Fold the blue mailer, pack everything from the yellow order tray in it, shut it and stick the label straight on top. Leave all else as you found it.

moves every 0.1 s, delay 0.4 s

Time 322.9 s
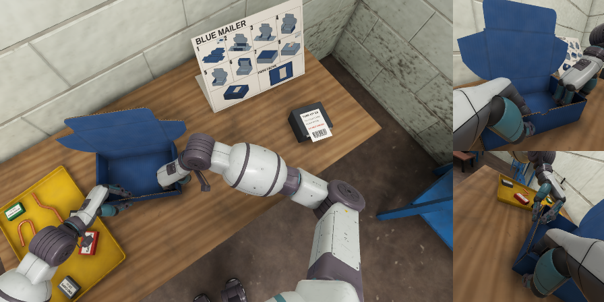C571 R458737302506600501401506485008t522545651i531573653m506573652e584707277 L417730286556581515510511401000t520454653i527436654m505437654e338692149

R500473511t500496500i500504500m500504501
R499472512500500502500t500492501i500506501m500506501
R498475510500500502500t499490502i500509501m500508501
R499485506t499489502i500511502m500509502
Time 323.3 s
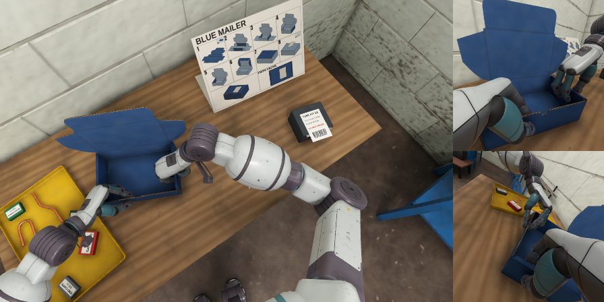C571 R457727307499600500401499485012t522543651i530575653m506575652e584704279 L417730286556581515510511401000t520454653i527436654m505437654e338692149

R500495502i500507501m500507501
hold
Rt500498500
Rt500503500i500498500m500498500 Lt500479492i501517493m501506497
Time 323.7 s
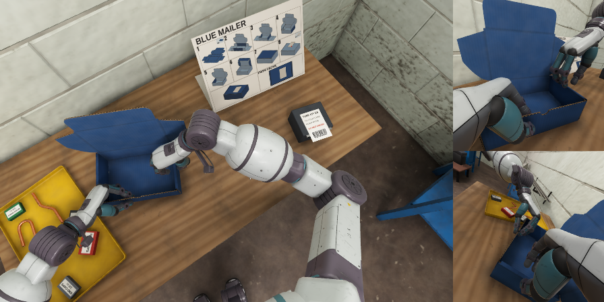C571 R456717310497600500401497485028t522534652i530583654m506583653e583701283 L417730286556581515510511401000t520454653i527436654m505437654e338692149

R499501501t500501500i500499500m500499500 Lt500493498i501505498m501502499
R499500502t501507499i500496499 L501504500t500501500i500499500m500499500
Rt500501500i500499500m500499500 L501503500
R500500502t500503500i500496500m500496500 L501502500
Rt500505501i500494501m500492501 L500498500499499501500
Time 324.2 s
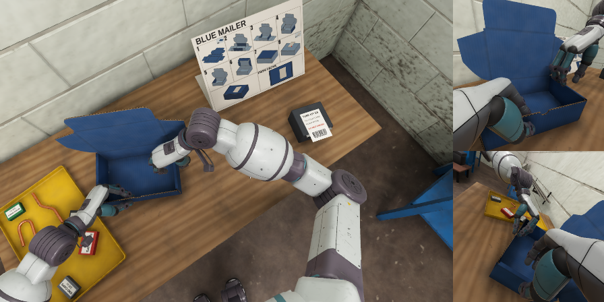C571 R456716310497600500401497485036t521530653i530587655m506587654e583701283 L417730286556581515510511401000t520454653i527436654m505437654e338692149

R500500501t500503500i500496500m500496500 L499492499499499502500t500501500i500499500m500498500
R499500501t500503500i500495500m500495500 L496476499498497505500t500505500i500493500m500494500
R499500501t500504500i500494500m500494500 L491464499497494508500t500502500i501495500m500495500
Ri500495500m500495500 L486468501496491511500t500504500i501493500m500493500
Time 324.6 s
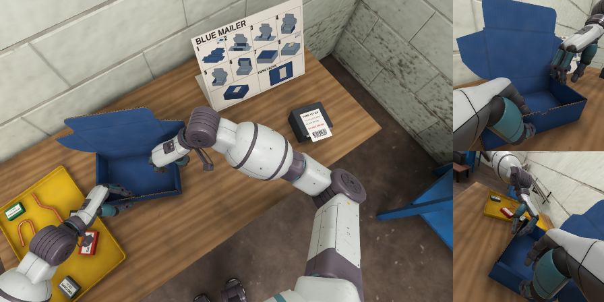C571 R456716311497600500401497485028t521534653i530582655m506583655e582701284 L417731286556582514511510401001t521456653i527434655m505436654e338692149

Rt500504500i500495500m500495500 L483480505495490512500t501501500i501497500
Rt500504500i500494500m500494500 L481486508494490513500t501504500i501495500m501494500
Rt500504500 L480489509494490514500t501499500i501500500m501499501
Rt500504500i500494500m500494500 L480491511494490514500t500498500
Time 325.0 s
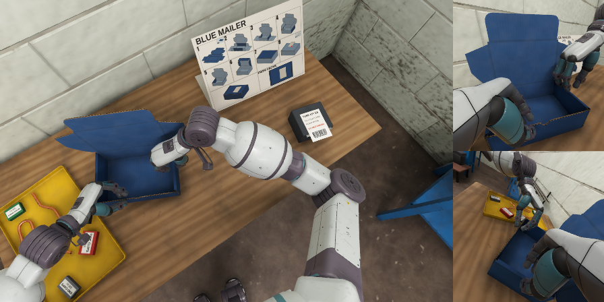C571 R456716311497600500401497485017t522539653i530576655m506576655e582701284 L413719286545588516518508402010t520459653i528429655m505430654e336690152

Rt500505500i500494500m500494500 L481494514494490514500i501502500m500501500
Rt499505500i500494500m500494500 L481499519494490514500t500495500i501503500m500503500e505503539
Rt499505500 L481504523494490514500t500496499i500502499m500502499
Rt500505500 L480506525494490514500t501488496i500508497m500505498
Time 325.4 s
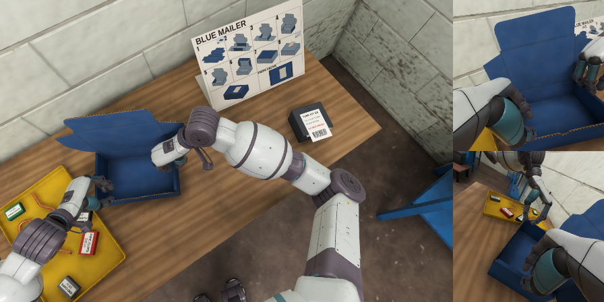C571 R456716311497600500401497485006t522543653i530570655m506570655e582701284 L404714290526596514532505405014t521460653i529426655m506426655e336691163

Rt500504499i500497499m500499499 L480507523494490513500t500499500i500502500m500502500
Rt501512496i499492497m500496498 L488504514496494509500t500499501i500501501m500503501
Rt502515495i499490496m500496498 L496502505i500500502m500503501
Rt504528488i499481491m501492496 Lt500499501i500503500m500505500
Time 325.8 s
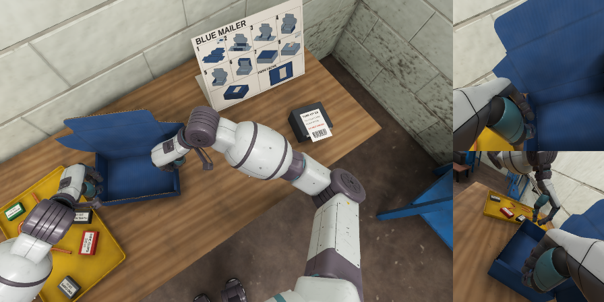C571 R456716311497600500401497485000t521548654i530565655m506564655e582701284 L394715299505600508545505411004t521454652i530430653m506429654e339693179

Rt504525489i499482491 Lt500496500i500505500
Rt503521491i498485493m500495497 Lt500496500
Rt503523489i495485492m500494496 L500500501t500497499i500502499
Rt504525488i496482491m500493496 L500500501t501486495i499509496m501505498
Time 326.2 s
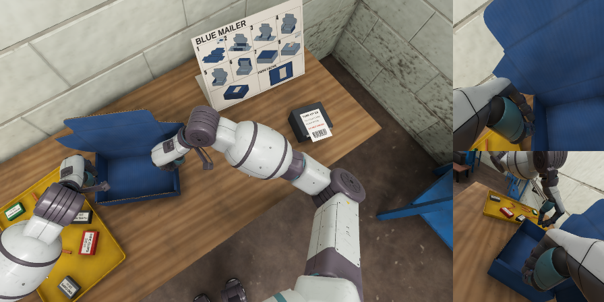C571 R456716311497600500401497485000t521552652i531563655m506561653e582701284 L391716302497600504549505413000t521453653i530432655m506433654e341693185

Ri498481491 L499500501t503476490i499516493m501509496
Lt504472488i499519492m501510496
Rt504524489
hold
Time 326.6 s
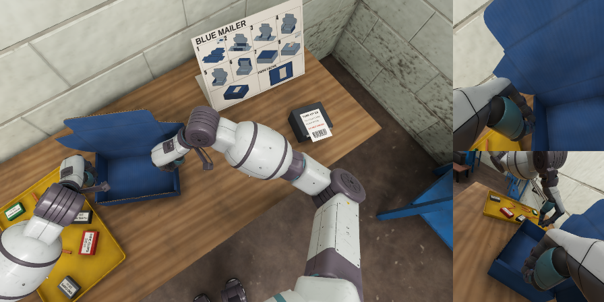C571 R456716312497600500401497485000t520554652i529564654m506561653e582701284 L391716302497600505549505413000t521451653i530435654m506435654e341693185

Li500519491m500506496
R499502500 L500503500
R498506500 L499507500
R498509500 L499509500
R499509500 L499509500
R500509499 L499509500
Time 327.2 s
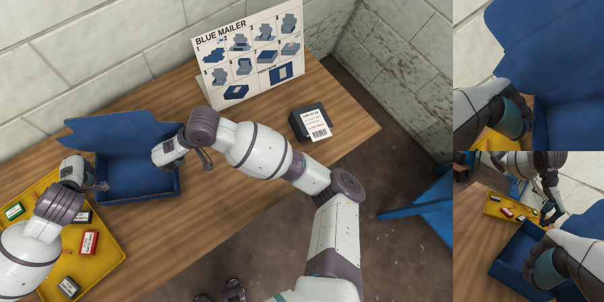C571 R456716311497600500401497485000t520555651i532563654m505561653e582701284 L391716303497600505549505413000t520447652i529436654m506440653e341693185

R500510499m501494497 L499512501
R500511499499500500500 L499513501
L499513501
Rt504523490i497480492m501493498
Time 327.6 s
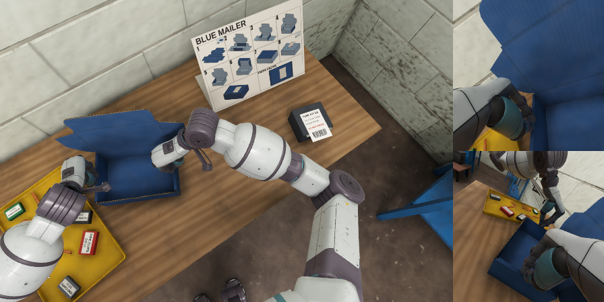C571 R455719312497600500401497485000t520555651i532563654m506561652e582702283 L390719303497600505549505413000t521447652i531436654m506440653e341694184

Rt504518492i497483493m501495499
Rt503514495i498485495m500496500
R500510501t504516494i499487494m500498500
Ri499488494
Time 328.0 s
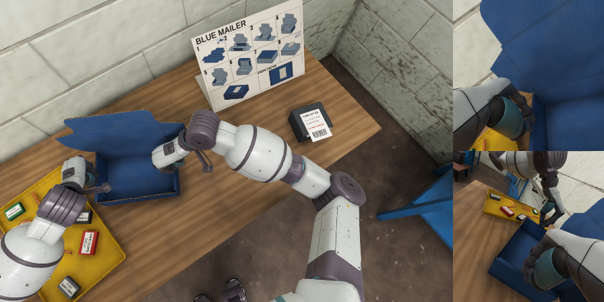C571 R455720311496600500401496485000t520555651i532563654m506560651e582702282 L390719303497600505549506413000t521446652i531436654m506440653e342694184

Rt503509497i499494497m500502501 L499511501
R501497502t503510497i500494497 L499499501e497496502
R503480503t503511496i500496498m500501501 L498484501
R510472508t503508497i500497497m500502500 L496477500t503481492i498514494m501503498
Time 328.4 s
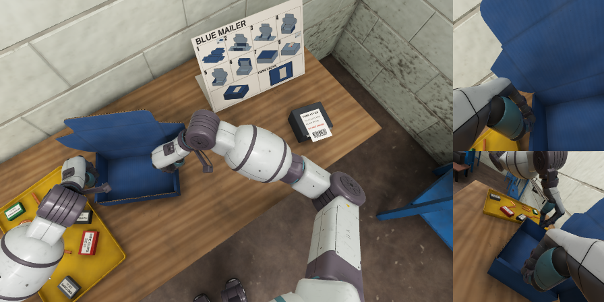C571 R455720311496600500401496485000t520552652i530562655m506559652e582702283 L390719303497600505549506413000t521446652i531436654m506440653e342695184

R520475511t503504499i500500499m500503501 L494480496500501500500t502492497i499506497m500499500
R526483512t502496501i500502499m500508502 L492488494499501499500t501506501i500496500m500491501
R526485514t501496502i500503500m500505502 L491490496499501499500t501504501i500498500m500494501
R526487516500501501500t501493501i500505500m500507501 L491491497499502499500t501507501i500495500m500493501
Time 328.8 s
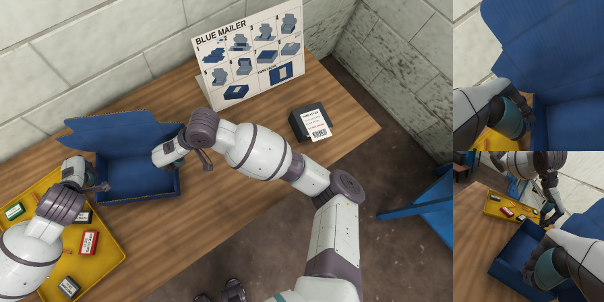C571 R455717312496600499401496485000t519551652i530561654m506560653e582701284 L390717303497600504549505413000t521446652i531436654m506440653e341693185

R527488516500502502500t501498500i500503500m500502500 L490491496498502500500t501504501i500497500m500497501
R530491515499505506500t501496500i500505500m500504500 L490491495498501500500t500506501i500494501m500495501
R532495515499508510500t501499500i499501500m500501500 L491491495499501499500t500502500i500498500m500498500
R535498516500510512500t500495500i499504500m500504500 L492490495499502499500t500505500i500496500m500495500e493489493
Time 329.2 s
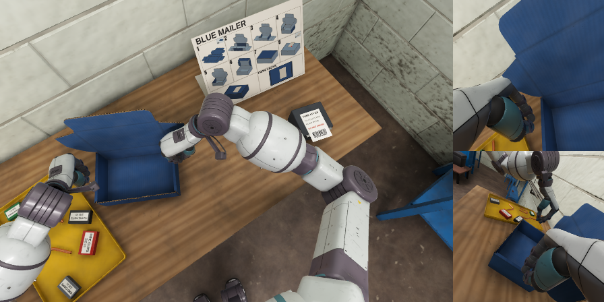C571 R465707317496600500401496485000t520550653i530565654m506567654e589695285 L387710301498600504548504412000t521450652i530433654m506433653e338690183

R535498518500511513500t500498500i500501500m500501500 L491490495t500501500i499500500m500499500
R534498518500511513500t500495500i500504500m500504500 L491491495499501500500t500504500i500496500m500496500
R532499517500511513500t500494500i500507500m500507500e530500464 L491493495498501499500t500506500i500494500m500494500
R522499512500508508500t500491500i500510500m500510500 L493494497499501499500t500509500i500491500m500491500
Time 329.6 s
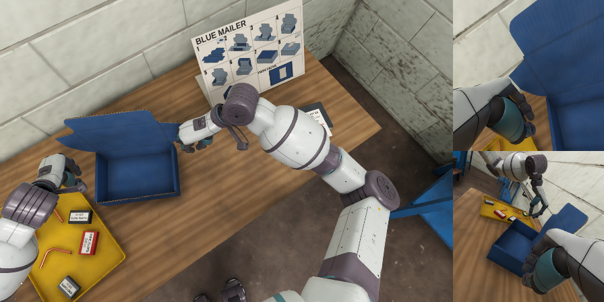C571 R477703324487599500401487492004t521546653i530570654m506570654e602691278 L382706299499600502546502411007t521455653i530428655m506428655e336686181

R509501505500503503500t500489500i500511500m500511500 Lt500511500i500489500m500490500
R501501501t500488500i500511500m500511500 Lt500512500i500489500m500489500
Rt500488500i500511500m500511500 Lt500512500i500488500m500489500
Rt500488500i500511500m500511500
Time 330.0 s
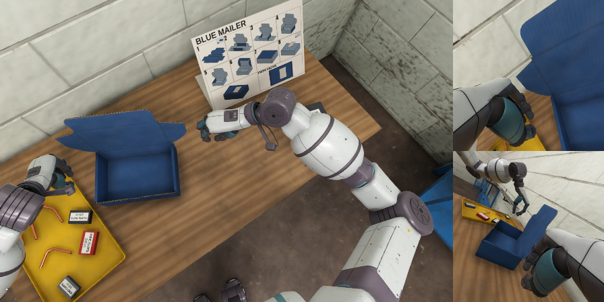C571 R491701331468595503406468508012t521541653i530574654m506574654e618688263 L379702297500600500544501410014t521459653i530425654m506424654e333682178

Rt500490500i500510500m500510500
R500500499 L501500499i500499500
hold
R500501499 L500501499
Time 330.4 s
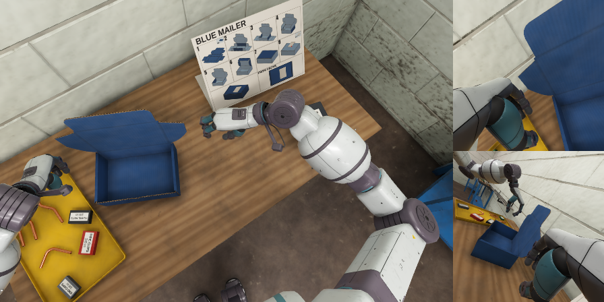C571 R494701333466594504407465510039t521528653i530588654m506588654e619689261 L378701297500600500543500410041t521473653i530411654m506411654e332682178

hold
hold
hold
L500500500 B497500500
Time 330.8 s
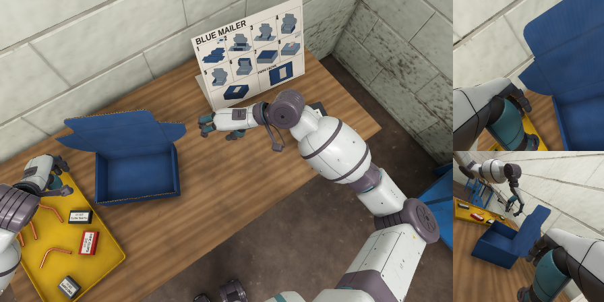C571 R494701332466594504407466510059t521519653i530597654m506598654e619689261 L378701297500600500543500410050t521477653i530407654m506407654e333682178

B487500500
B471500500
B457500501
B449500501
B449500500
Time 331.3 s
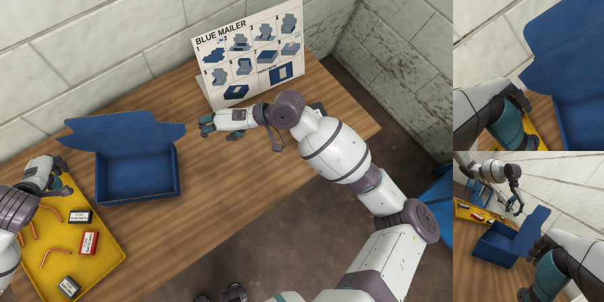C571 R494702332466594504407466510059t521518653i530598654m506598654e620689260 L378701296500600500543500410050t521477653i530407654m506407654e333682177

B456500500
B470500500
L498504505499500500500 B487500500
hold
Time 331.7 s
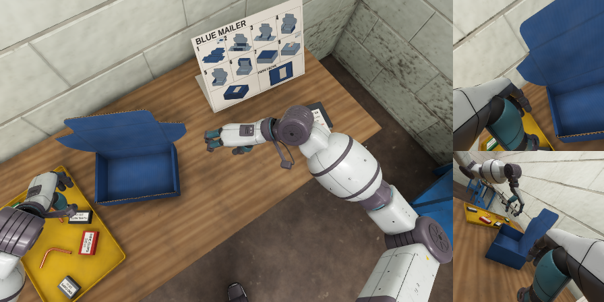C571 R501701314466594504407466510059t521518653i530598654m506598654e628689240 L386701278500600500544500410050t521477653i530407654m506407654e341682157

hold
hold
hold
hold
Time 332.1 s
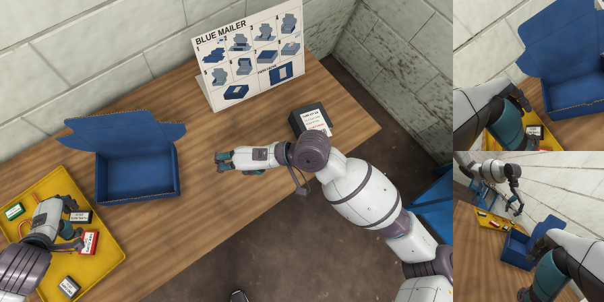C571 R506701303466594505407465510059t521518653i530598654m506598654e632689232 L391700267500600501543501410050t521477653i530407654m506407654e345682149

hold
hold
L499501501
hold
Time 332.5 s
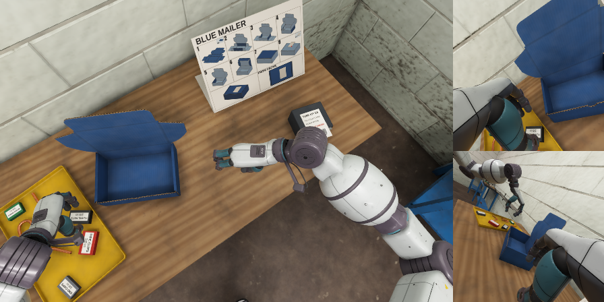C571 R506701305466594504407466510059t521518653i530598654m506598654e631689233 L390701269500600500543500410050t521477653i530407654m506407654e345682150

L500500500500501500500t500501500i500499500m500498500
L494506501500505500500
L486514503500511500500
L481520503500514500500t500502500i500498500m500498500
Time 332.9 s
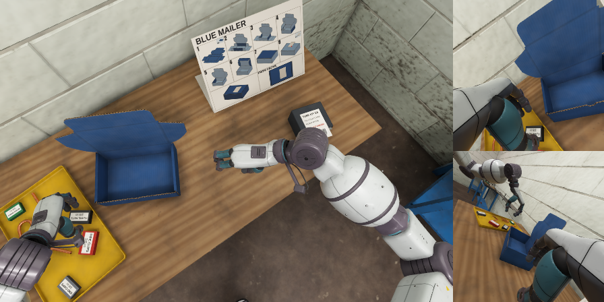C571 R506702305466594504407466510059t521518653i530598654m506598654e631689233 L390701269500600500543500410050t521477653i530407654m506407654e345682150

L480522503500514500500m500499500
L481521503501514499500t500503500i500497500m500498500
L482520503501514499500t500501500i500499500m500499500
L483522502501513500500t500503500i500498500m500498500
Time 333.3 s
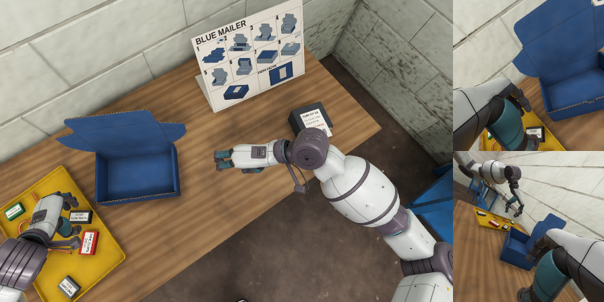C571 R506702305466594504407466510059t521518653i530598654m506598654e631689233 L388704270499600500536500407052t521478653i530406654m506405654e344681147

L485526502500512500500
L487532502500510499500
L488534502501507499500i500499500
L492523501501504500500
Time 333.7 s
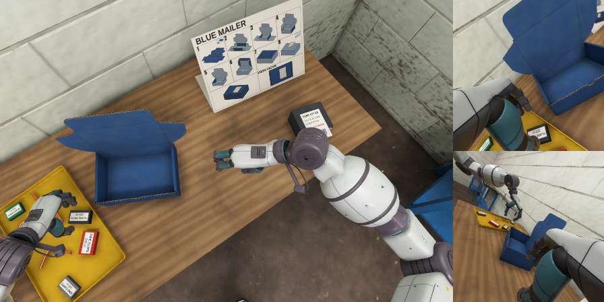C571 R506702305466594504407466510059t521518653i530598654m506598654e631689233 L380713271500600500515500401056t521480653i530404654m506403654e342679140

hold
L500500500
hold
L500501500
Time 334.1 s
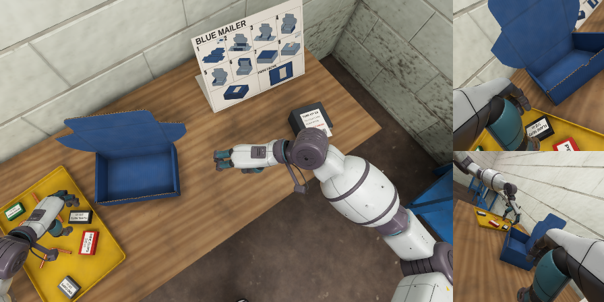C571 R506702305466594504407466510059t521518653i530598654m506598654e631689233 L374726272500600500500500400060t521482653i530402654m506402654e342680136

L500510500
L500520501e502504500
L500523500
L500519500
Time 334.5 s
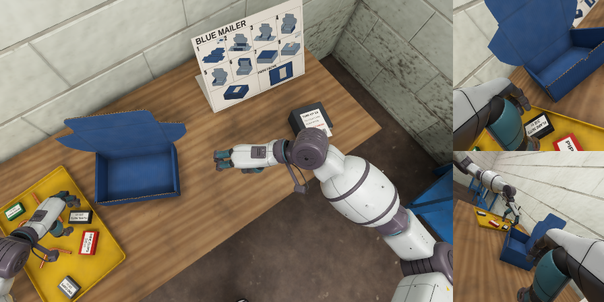C571 R506702305466594504407466510059t521518653i530598654m506598654e631689233 L373728272500600500499500400060t521482653i530402654m506402654e343681135

L501514500
L501509500
L500505500
L500502500
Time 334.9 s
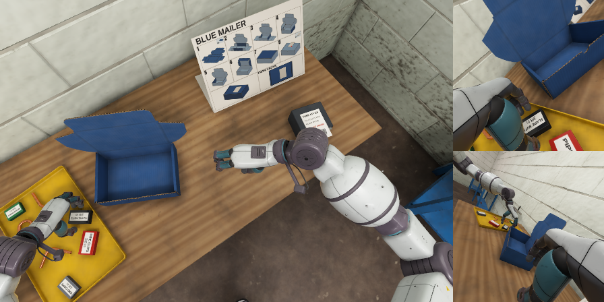C571 R506702305466594504407466510059t521518653i530598654m506598654e631689233 L373736272500600500499500400060t521482653i530402654m506402654e344683135

hold
Lt501500500
Lt501498500i500501500m500501500
Lt501495500i500505500m500505500
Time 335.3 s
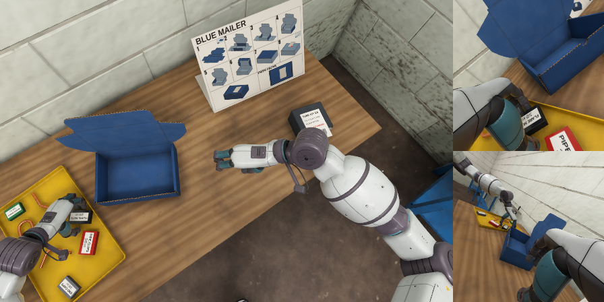C571 R506701305466594504407466510059t521518653i530598654m506598654e631689233 L373739272500600500499500400060t521482653i530402654m506402654e344684135

hold
Lt500495500i500505500m500505500
Lt500496500i500505500m500505500
Lt500496500i500505500m500505500
Lt500496500i500505500m500505500
L500500500t500496500i500505500m500505500
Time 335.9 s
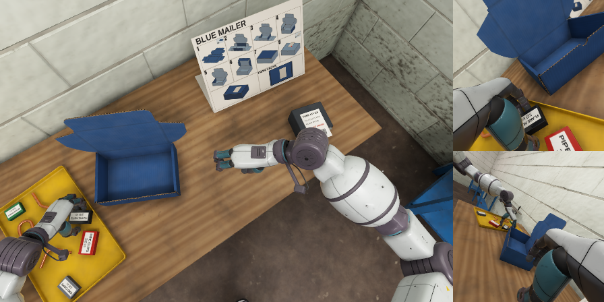C571 R506702305466594504407466510059t521518653i530598654m506598654e631689233 L373739272500600500499500400053t521480653i530406654m506406654e344684135

L499494500t500495500i500505500m500505500
L499485500t500501500i500501500m500501500
L499474501t500495499i500502499m500501499
L500467501t501489498i500505499m500502499
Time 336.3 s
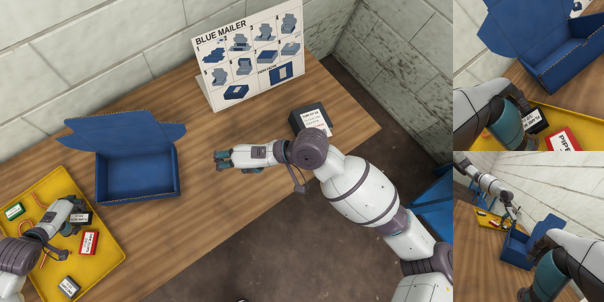C571 R506702305466594504407466510059t521518653i530598654m506598654e631689233 L373739272500600500499500400044t521476653i530412655m506412655e344684135

L502463504500499500500t501484497i500508498m500504498
L507462508t501486498
L514466515499498500500t501486498i500510498m500506499
L521471521499497500500
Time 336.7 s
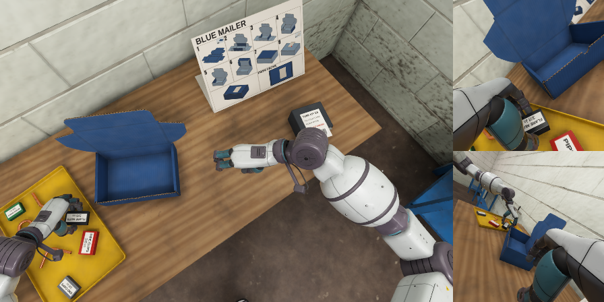C571 R506701305466594504407466510059t521518653i530598654m506598654e631689233 L373729272500600501499501400042t521475653i530413654m506413654e343681135

L527483527500496500500e508507538
L529493531500495500500i500509498
L530499532500495500500
L530499532500495500500
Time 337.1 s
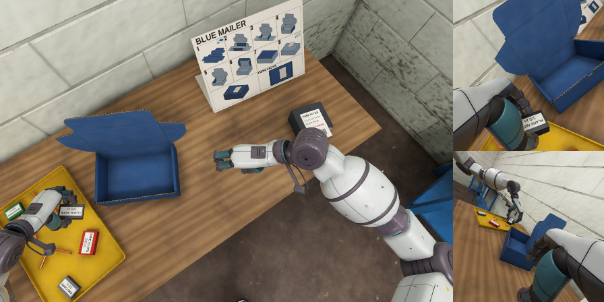C571 R506701305466594504407466510059t521518653i530598654m506598654e631689233 L377716277500600500502500400040t521474653i530414654m506414654e342679141

L531500531500495501500
L530501531500496501500
L526509528501497500500
L521519522e516510521
